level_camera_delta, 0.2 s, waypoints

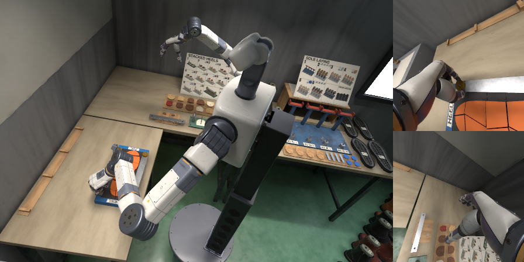R -38 634 1244, 0 100 0, -90 0 44, 96, tips 15 -12 123, 21 106 124, 4 106 125, -13 107 122, -28 104 102. L -282 1014 625, 0 100 0, 93 0 36, 13, tips 15 -27 124, 15 -66 125, 6 -44 69, -10 -41 62, -21 -40 56. Camera 1066, 11 68 73, 99 -16 0

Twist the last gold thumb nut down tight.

R500500500 L500499500500500500487t493485498i508514497m500500500r500500499l500500499
